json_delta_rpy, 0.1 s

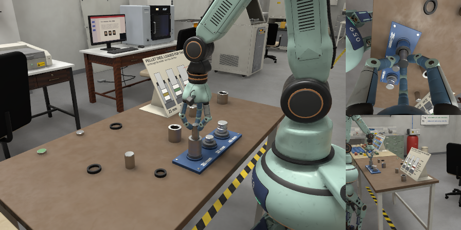R 261 -109 134, 0 1 -100, 69 -72 -1, 18, tips 0 -18 146, 15 9 146, -14 8 146. Base. Camera 311 693 511, 3 -92 -39, -100 -3 0

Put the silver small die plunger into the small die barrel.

{"arm": {"position": {"x": 0.0, "y": -0.1, "z": -4.4}, "grip": 0.02}}
